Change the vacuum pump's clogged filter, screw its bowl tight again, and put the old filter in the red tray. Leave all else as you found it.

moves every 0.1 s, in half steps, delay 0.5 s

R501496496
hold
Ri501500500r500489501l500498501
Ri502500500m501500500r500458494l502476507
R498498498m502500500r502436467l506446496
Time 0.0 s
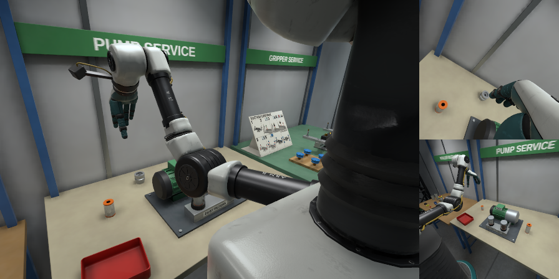C520 R435549399500600499447501585096t515488623i521606624m504606625r487607622l472604602e498558355

Rm502500500r503448447l507438468
Ri501500500r502475456l504461454
Rl502488462
hold
Rr500501495l501500494
R501492496l500500498
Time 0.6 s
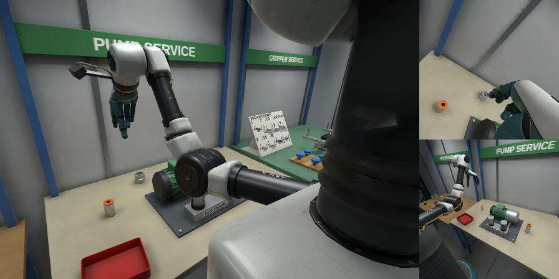C520 R434549399500600499447501585096t515488623i523605624m505606625r488551604l476564606e498558355

R501478496e502482500
R501462496e504464499
R501446496e504446499
R501442496e506442499
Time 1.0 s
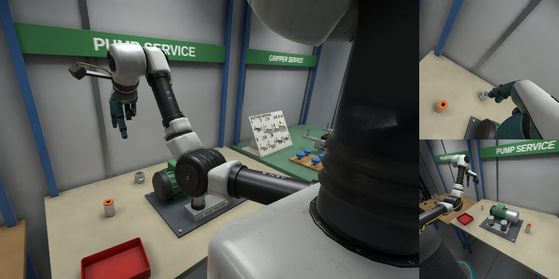C520 R434549399500600499447500585096t515488623i524605624m506606625r490539571l479539562e498558355

R501446496e504444499
R498450498e504448499
R498458498e503456496
R498460498e503458496
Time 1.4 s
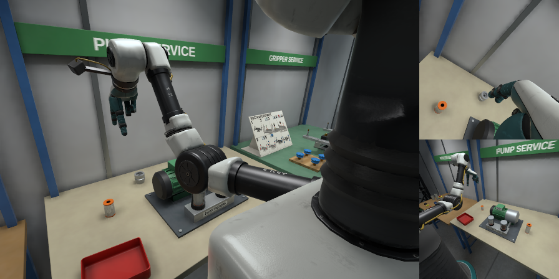C520 R435543399500600499447500585096t515488623i524605624m506606625r490540567l478539560e498551355

R500456498e502454498
R500452498e502452498
R500454498e502454498
R498464498e501462496
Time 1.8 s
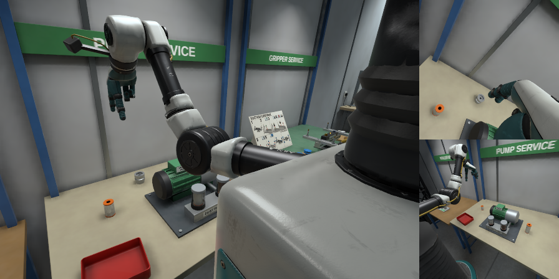C520 R435533399500600499447500585096t515488623i524605624m506606625r490540567l478539560e499540354

R498476498
hold
hold
hold
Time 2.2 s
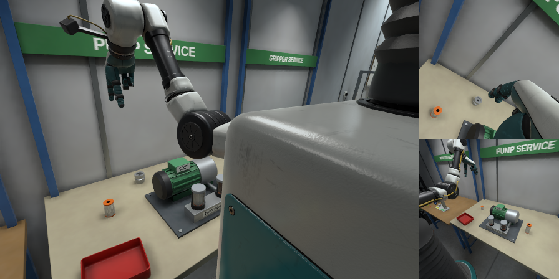C520 R435524399500600499447500585096t515488623i524605624m506606625r490540567l478539560e500531354

hold
hold
B500500501
B500494510
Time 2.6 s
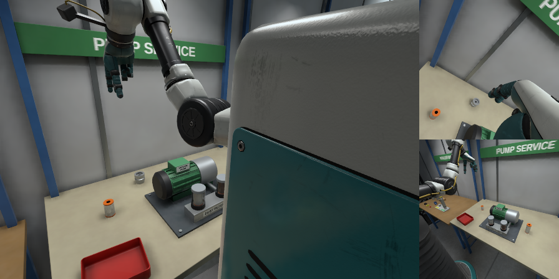C520 R434521399500600499447501585096t515488623i524605624m506606625r490540567l478539560e500528354

B499484526
B498475542
B498470550
B499471547
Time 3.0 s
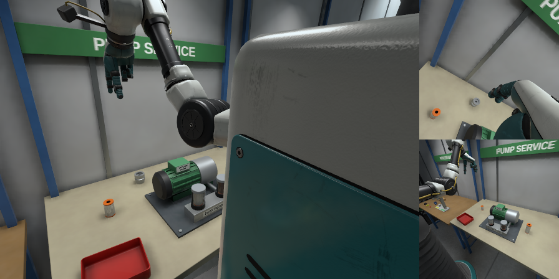C520 R434521399500600499447501585096t515488623i524605624m506606625r490540567l478539560e500528354

B499478535
B499489518
hold
hold
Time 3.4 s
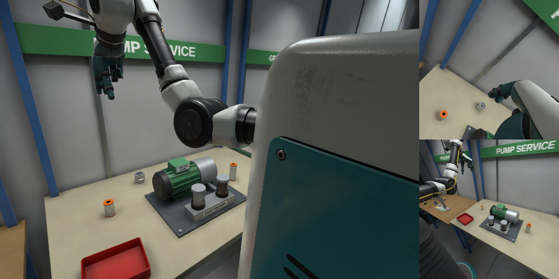C520 R430521393500600499440501580096t515488623i524605624m506606625r490540567l478539560e500528354

hold
hold
hold
hold
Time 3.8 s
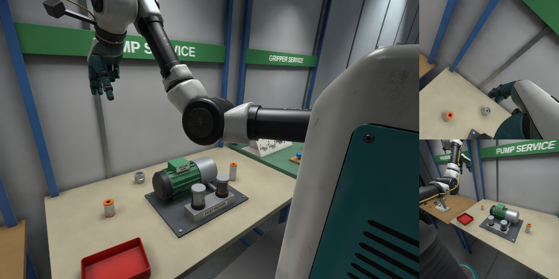C520 R428521389500600499433501574096t515488623i524605624m506606625r490540567l478539560e500527355

hold
hold
hold
hold
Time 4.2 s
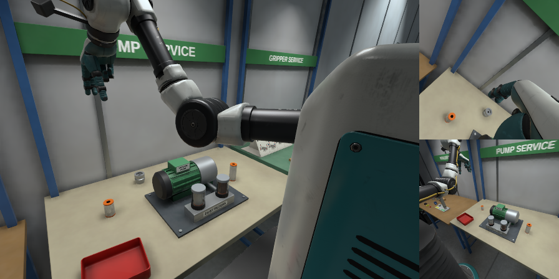C520 R427520388500600499433500574096t515488623i524605624m506606625r490540567l478539560e500528355

hold
R502498498
R505498503
R506500509502502502500
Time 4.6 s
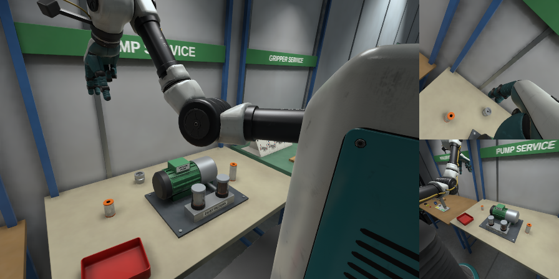C520 R428520389500600499433501574096t515488623i524605624m506606625r490540567l478539560e500528356

R509500516502504502500
R513502523502506502500
R516504530503508505500
R521506537505508505500
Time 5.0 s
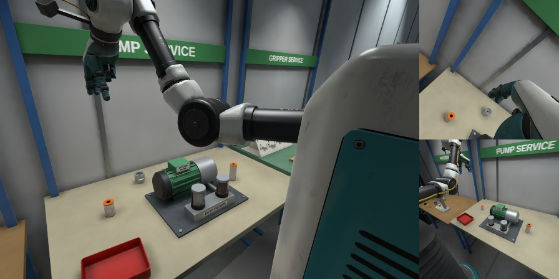C520 R428521389500600499433500574096t515488623i524605624m506606625r490540567l478539560e500528356

R525508544505510505500
R530508551505512505500
R536510555507512506500
R543512558509514506500
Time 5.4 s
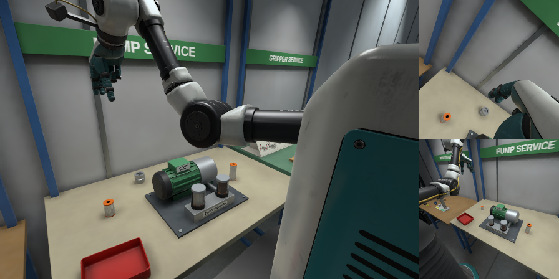C520 R430521393498600500435499576096t515488623i524605624m506606625r490540567l478539560e501529357

R548512563509516506500
R553514566511516506500
R559514568513516507500
R569514570515518505500
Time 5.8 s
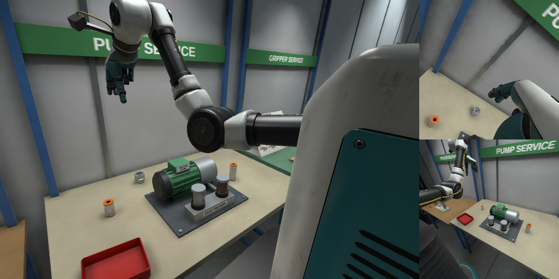C520 R435523403494600504441494581096t515488623i524605624m506606625r490540567l478539560e504533361

R575512569517518506500
R582514568520520504500
R586512565520520502500
R594508561522520501500
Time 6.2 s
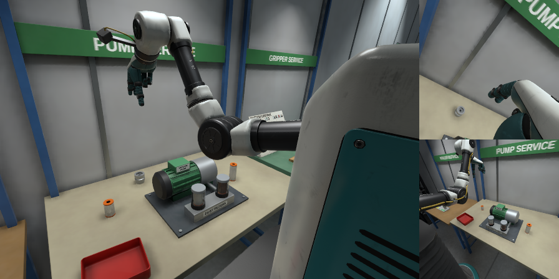C520 R445527417490599511451486586096t515488623i524605624m506606625r490540567l478539560e510540367

R599504556525518499500
R606502551529518498500
R607496543531518496500
R608492533534516495500
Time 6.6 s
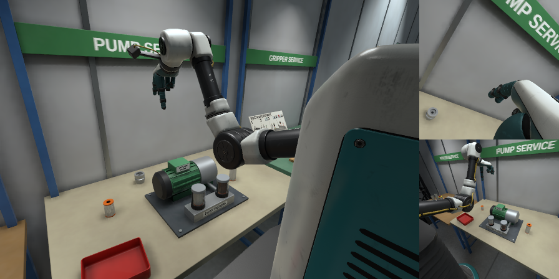C520 R460530432489596524463473589096t515488623i524605624m506606625r490540567l478539560e520549372

R608486521534514493500
R604480510537512491500
R598474498539512488500
R592470489540510486500
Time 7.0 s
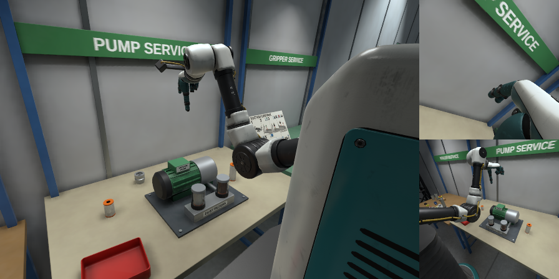C520 R481531445493590542474458587096t515488623i524605624m506606625r490540567l478539560e533558378

R584466479541506488500
R575464473543504491500
R566464469545504499500
R553466472545502509500
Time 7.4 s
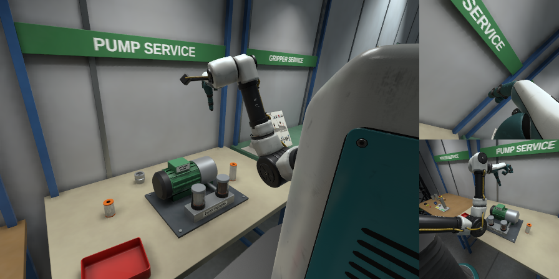C520 R502528450502577563479438576096t515488623i524605624m506606625r490540567l478539560e552567381

R536472483539498520500
R524478495531494527500
R515484505526492530500
R512488513524490534500
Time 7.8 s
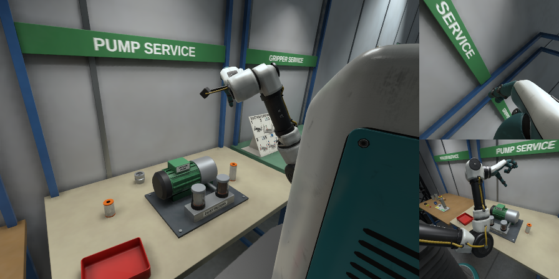C520 R519521447510555583477420556096t515488623i524605624m506606625r490540567l478539560e574570382

R509490516522486533500
R509490516520484533500
R507492516518482532500
R507494516516480532500
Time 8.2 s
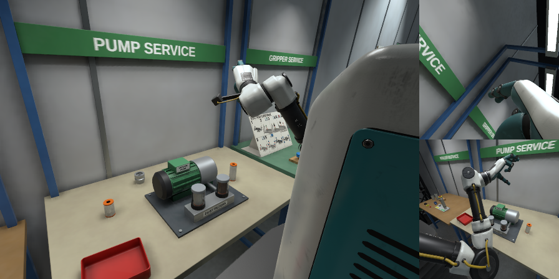C520 R527515445501534594490406533096t515488623i524605624m506606625r490540567l478539560e592569380

R505496515516478532500
R501496513514474530500
R500498510515472526500
R496498507513468523500
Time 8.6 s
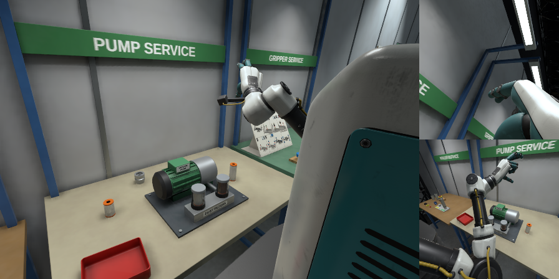C520 R528513449484516597512402518096t515488623i524605624m506606625r490540567l478539560e603567378

R495498505512466521500
R489498502512462519500
R482500496511458515500
R473498492511454508500
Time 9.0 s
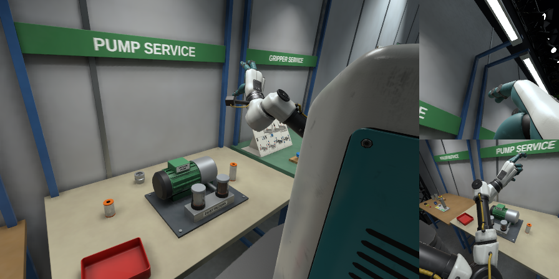C520 R529512452465501594529405512096t515488623i524605624m506606625r490540567l478539560e609565376

R463498484510450502500
R452500478510446492500
R443504472508448481500
R437506468507456475500
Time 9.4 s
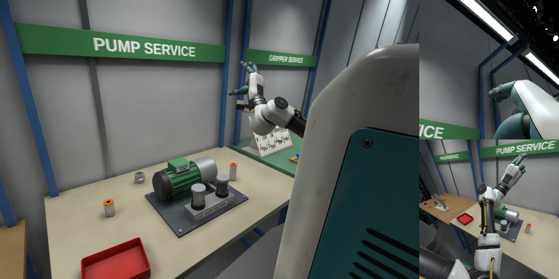C520 R527512453446490584537408512096t515488623i524605624m506606625r490540567l478539560e612563375

R437510468506464471500
R441514471507470467500
R444516476508474463500
R447520479506480462500
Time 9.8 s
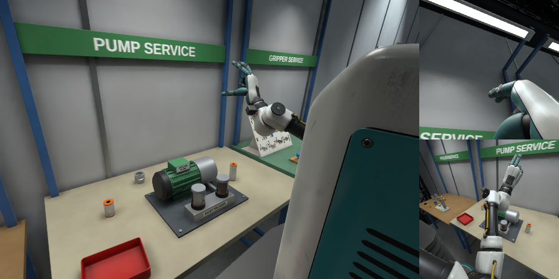C520 R516513448418487556527406519096t515488623i524605624m506606625r490540567l478539560e614563375

R453524482504486462500
R458528487502490460500
R465532493498494459500
R472534498497496458500
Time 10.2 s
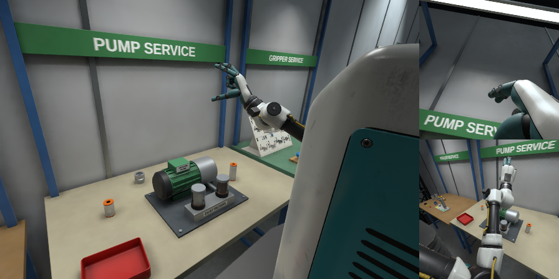C520 R504517442407505536501402518096t515488623i524605624m506606625r490540567l478539560e608566376

R479536504494500460500
R486536509494502462500
R493536513492506461500
R499536514489508463500
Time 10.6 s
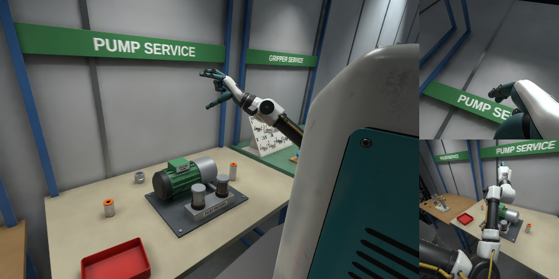C520 R496525440409530529473405516096t515488623i524605624m506606625r490540567l478539560e599570377

R503534513487512465500
R507532514487514467500
R513528515487516467500
R518526514486516468500
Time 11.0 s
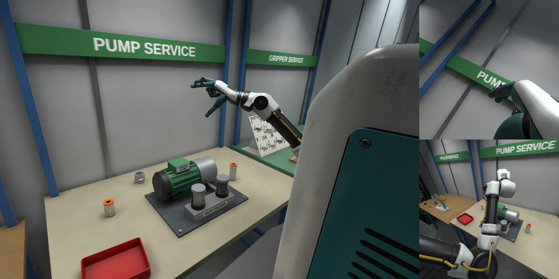C520 R493534443421555527449416520096t515488623i524605624m506606625r490540567l478539560e592571378

R520524510486518470500
R523522509485520474500
R525518507483522474500
R527516506483522476500
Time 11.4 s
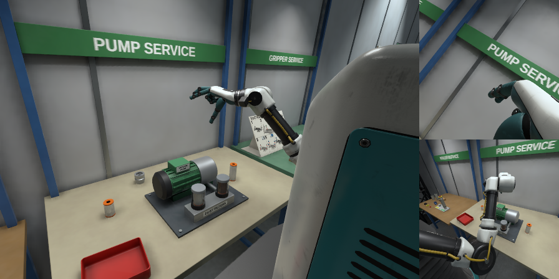C520 R496542446439574528433433533096t515488623i524605624m506606625r490540567l478539560e584572380

R526512503484520478500
R529512500484520478500
R527508498484520480500
R528506496485522483500
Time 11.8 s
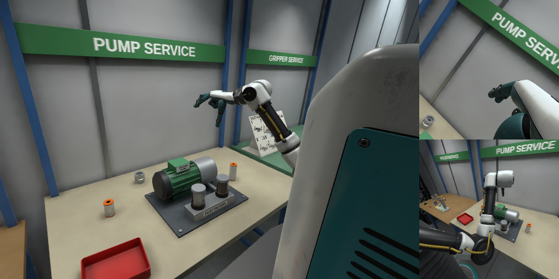C520 R500547449455586526428448547096t515488623i524605624m506606625r490540567l478539560e579572380

R526504493487520483500
R526504491487520485500
R524500491486518487500
R522500490486518487500
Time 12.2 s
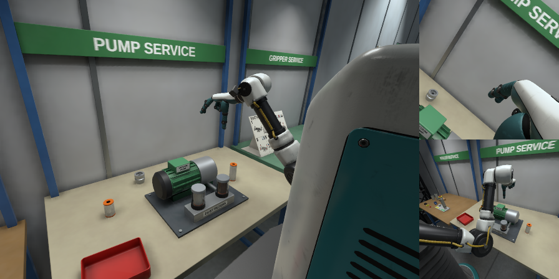C520 R507551449472594521429466562096t515488623i524605624m506606625r490540567l478539560e573571381

R521500488488516487500
R519498488490516490500
R517496487491514492500
R515496487491512492500
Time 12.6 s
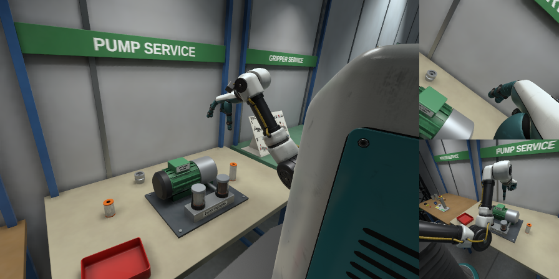C520 R513553448486598513437481575096t515488623i524605624m506606625r490540567l478539560e567570382

R513496488491510492500
R510496490493510494500
R508496489495510495500
R508496491496508497500
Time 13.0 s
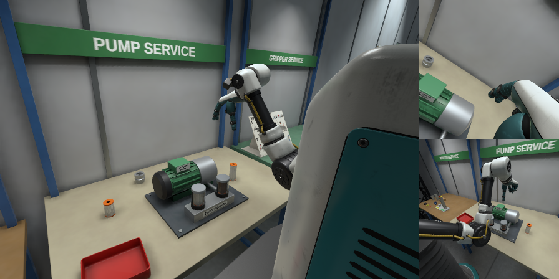C520 R517553447493600507444490582096t515488623i524605624m506606625r490540567l478539560e564569382

R506496493496504497500
R503496495498502498500
hold
hold
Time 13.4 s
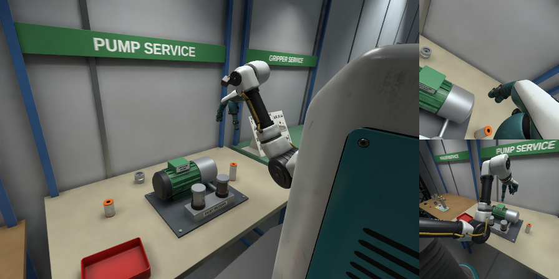C520 R520553445498600502450497587096t515488623i524605624m506606625r490540567l478539560e561568383

hold
R501496496
R501498496500502500500t500503501i500496501m500497500
R501512496500510500500t500505502i500494502r500500499
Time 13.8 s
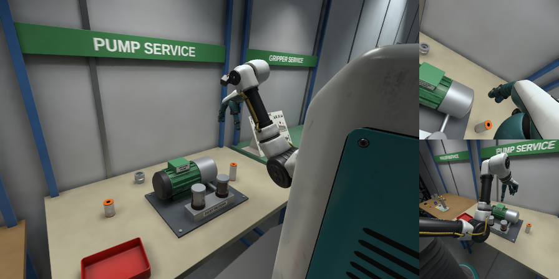C520 R521553444500600500453500588096t515488623i524605624m506606625r490540567l478539560e560567383

R499530496500520500500t500502501i500497501
R499554496500534500500t500507502i500495501m500496500
R499574496500548500500t500517503i500491501m500491500r500500497l501500497
R499588494500556500500t500503501i500501500m500498500r501500500l501500500
R499592494500560498500t500496499r500500501
R499594496500560498500
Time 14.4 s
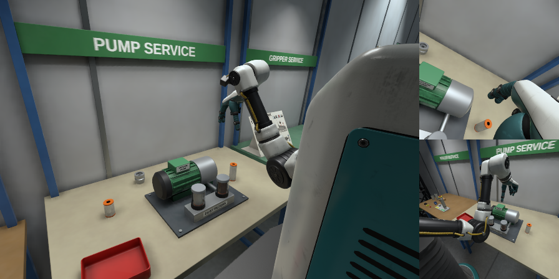C520 R521555444500600500457500590096t515491624i524601626m506604625r490540566l478539560e559570381

R499594496500560498500i500501499
R501588496500558500500
R501582496500552500500
R501562496502540498500i500503499
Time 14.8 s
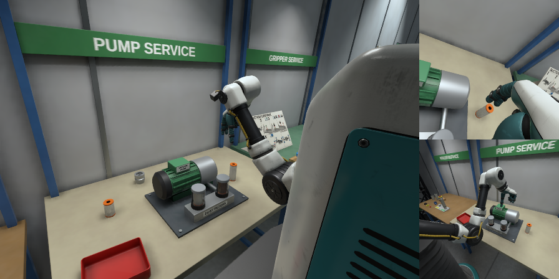C520 R521571444499600500489500599083t515500626i524598627m506598625r490540565l479539559e553579369

R499542496502528498500i500505498
R499518496500516500500
R499506496500506500500
hold
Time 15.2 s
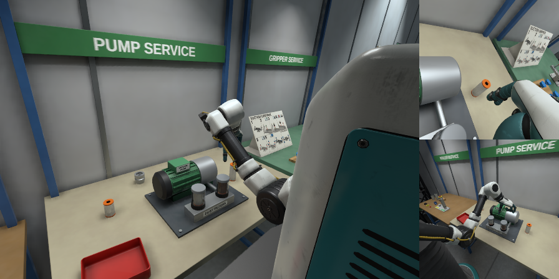C520 R521588443500600499525501597092t515493625i523598627m506601625r490540566l479539560e549583362

hold
hold
hold
R499492496
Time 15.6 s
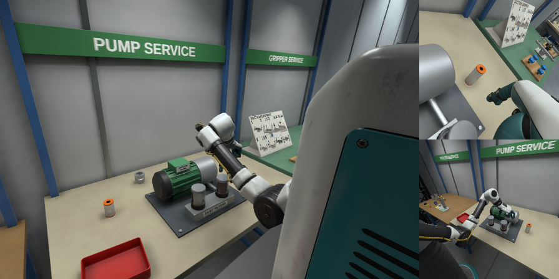C520 R521598443500600500546500589091t515493625i523598627m506601625r490540566l479539560e547584359

hold
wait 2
R499506496500518500500t500506500i501499499m500493500
R495516495500536500500t500511500i501495499m500489500
R491526492500554500500m500495500
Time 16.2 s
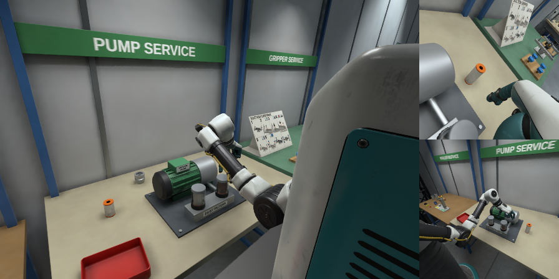C520 R521598443500600500546500589091t515493625i523598627m506601625r490540566l479539560e547584359

R489530492500562500500t500502499m500495500
R489532492500568500500t500499500i500505499m500498500
R493530494500568500500t500508500i499501500m500493499r500500499l500500499
R495534493500570500500t500502500i500497500m500499500r500500499l499500500
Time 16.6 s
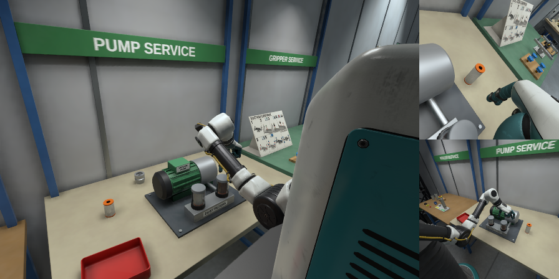C520 R521599443500600500552500585085t515496625i523596627m506597625r490540566l479539560e545583359

R495538493500568500500i500497500r500499500l499500500
R497536495500562500500i500497500r500500501l500500501
R498528498500550500500i500498499l501500500
R501514496500532500500
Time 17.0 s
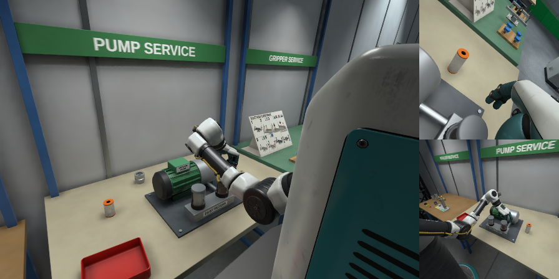C520 R519604442500600500579500561076t515502624i524593626m506591625r490540566l479539560e539579361

R501504496
hold
hold
hold
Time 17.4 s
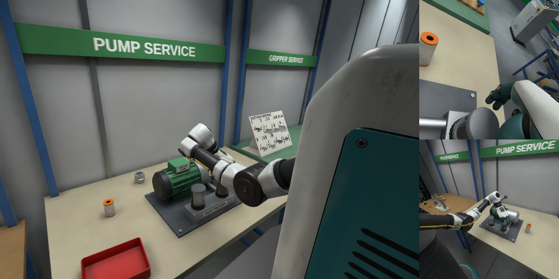C520 R518612441500600499598500519071t515504624i524592626m506590625r490540566l478539560e533570367

R500496500t500505500i500493500m500495500
R502496502
R502496500502498500500t500505500i500493500m500495500
Rt500505500i500494500m500495500
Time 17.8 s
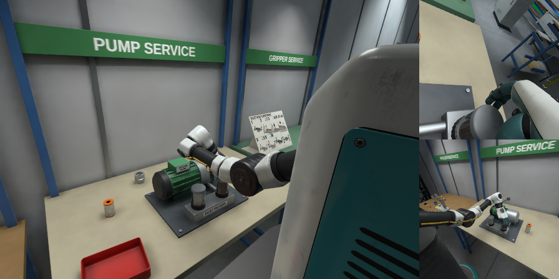C520 R518615441500600499600500505071t515504624i524590625m506590625r490540567l479539560e532567370

Rt500505500i500494500m500495500
R498496498500498500500m500495500
R498496498500496500500t500504500i500500501m500495500
Rt500504500i500498500m500498500r500500499
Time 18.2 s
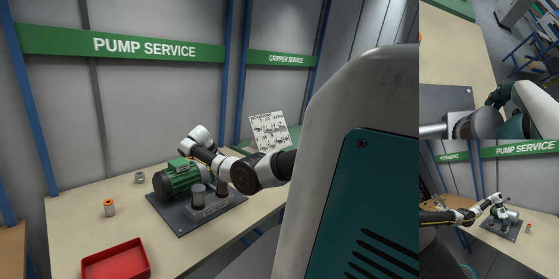C520 R519615442500600500600500505061t515508624i524583625m506585625r490540567l479539560e532566370

R499498496500496500500t501516498i499492499m500492498r500500497l500500498
R499498496500494500500t501527495i499485498m500487497
R501496496500486500500t502531493i498484497m500484496r500500497l501500497
R500496498500474500500t501532493i498482497m500483496r500500497
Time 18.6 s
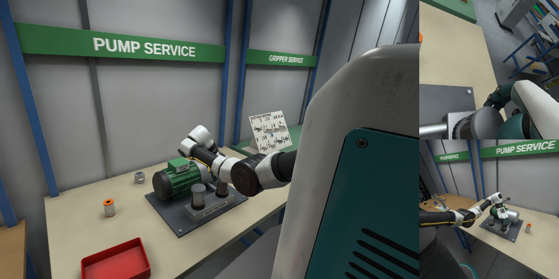C520 R519615442500600500600500507053t515512624i524579625m506581625r490540567l479539560e532567370

R500496498500454500500r500500497l501501497
R498496498502436500500t498532492i499482497r500500497
R498498498502414500500r500500497l500500498
R498498500502396500500t495532492l500500498
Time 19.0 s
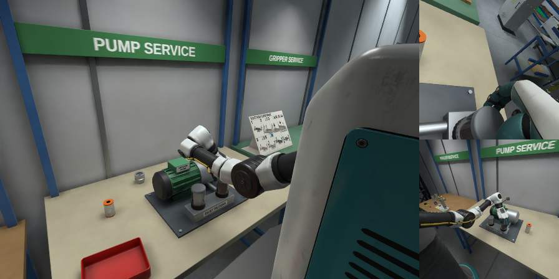C520 R519615442500600500599500510050t516515624i524579625m506580625r490540564l479539558e532568369

R498498500500386498500r500501497l500500498
R500498498500382498500
R503498496502384500500i499484497l500501498
R502498498502384500500
